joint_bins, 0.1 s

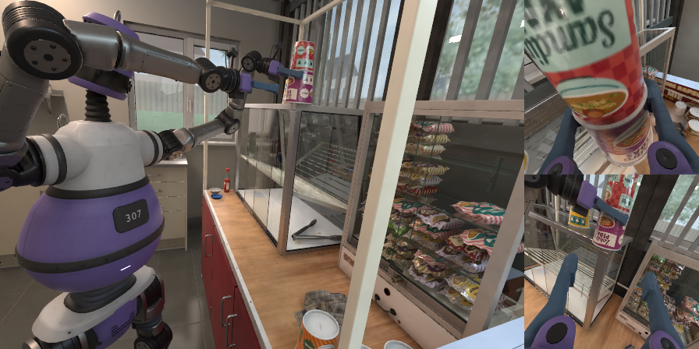R joints 140 -3 -106 79 -9 -1 -29, 437 278 1496, 31 95 -5, 95 -31 0, 100. L joints 138 71 -81 94 71 -77 -152, 497 498 1564, 96 17 -24, 17 -99 0, 96. Torso joints 327. Camera 803 -479 1427, -40 88 -25, 90 43 8

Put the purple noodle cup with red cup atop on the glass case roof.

126 133 128 136 127 124 127 255 128 127 127 125 119 125 131 212 128
